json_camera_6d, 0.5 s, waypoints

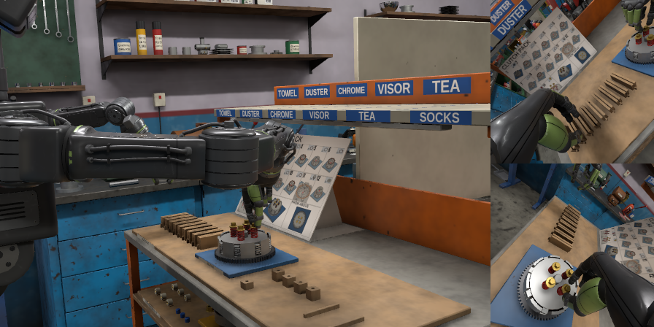R 21 132 1167, 4 99 13, -35 -11 93, 8, tips 15 30 124, 15 63 125, 7 43 74, -10 40 66, -21 39 60. L -231 45 1416, 4 99 12, -97 6 -25, 21, tips 15 -29 125, 24 -65 126, 6 -64 125, -10 -41 66, -21 -39 59. Base. Camera 398, -5 -99 -14
{"right": {"position": [0.021, 0.132, 1.167], "rotation": [-0.935, 0.087, -0.342, -0.350, -0.107, 0.930], "gripper": 0.008, "thumb": [0.015, 0.030, 0.124], "index": [0.015, 0.063, 0.125], "middle": [0.007, 0.043, 0.074], "ring": [-0.010, 0.040, 0.066], "little": [-0.021, 0.039, 0.060]}, "left": {"position": [-0.231, 0.045, 1.416], "rotation": [0.257, 0.105, -0.961, -0.966, 0.065, -0.251], "gripper": 0.021, "thumb": [0.015, -0.029, 0.125], "index": [0.024, -0.065, 0.126], "middle": [0.006, -0.064, 0.125], "ring": [-0.010, -0.041, 0.066], "little": [-0.021, -0.039, 0.059]}, "base": [0.000, 0.000, 0.000]}

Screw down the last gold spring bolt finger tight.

{"right": {"position": [0.020, 0.133, 1.167], "rotation": [-0.807, 0.120, -0.579, -0.589, -0.080, 0.804], "gripper": 0.009, "thumb": [0.014, 0.030, 0.124], "index": [0.016, 0.063, 0.125], "middle": [0.007, 0.043, 0.074], "ring": [-0.010, 0.040, 0.066], "little": [-0.022, 0.040, 0.059]}, "left": {"position": [-0.231, 0.046, 1.416], "rotation": [0.257, 0.104, -0.961, -0.966, 0.064, -0.251], "gripper": 0.021, "thumb": [0.015, -0.029, 0.125], "index": [0.024, -0.064, 0.126], "middle": [0.006, -0.064, 0.125], "ring": [-0.010, -0.041, 0.066], "little": [-0.021, -0.039, 0.059]}, "base": [0.000, 0.000, -0.001]}
